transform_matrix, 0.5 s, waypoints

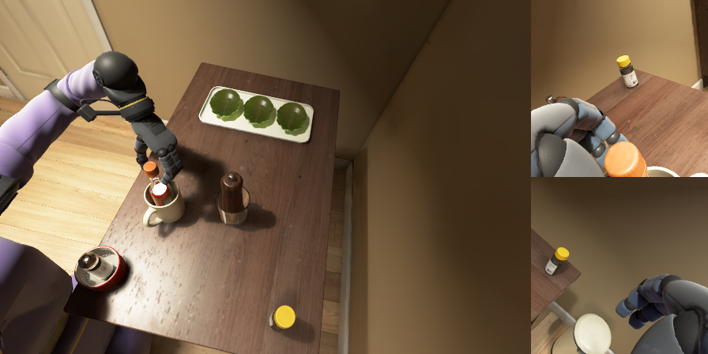R 413 21 334, 0 0 -100, 100 0 0, 83, tips 17 -11 104, 26 92 107, 7 92 107. L 394 407 167, -8 -30 -95, -97 26 0, 46, tips 17 -9 105, 26 -70 107, 7 -70 107. Camera 647 126 669, -4 54 -84, 98 20 8
right matrix: 0.000 1.000 -0.002 0.413 1.000 0.000 -0.002 0.021 -0.002 -0.002 -1.000 0.334; gripper: 0.083; thumb: 0.017 -0.011 0.104; index: 0.026 0.092 0.107; middle: 0.007 0.092 0.107
left matrix: -0.248 -0.965 -0.082 0.394 -0.918 0.261 -0.298 0.407 0.309 0.002 -0.951 0.167; gripper: 0.046; thumb: 0.017 -0.009 0.105; index: 0.026 -0.070 0.107; middle: 0.007 -0.070 0.107

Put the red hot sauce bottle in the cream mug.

right matrix: 0.000 1.000 -0.001 0.413 1.000 0.000 -0.001 0.021 -0.001 -0.001 -1.000 0.334
left matrix: -0.248 -0.965 -0.082 0.390 -0.918 0.261 -0.298 0.406 0.309 0.002 -0.951 0.207; gripper: 0.083; thumb: 0.017 0.011 0.104; index: 0.026 -0.092 0.107; middle: 0.007 -0.091 0.107
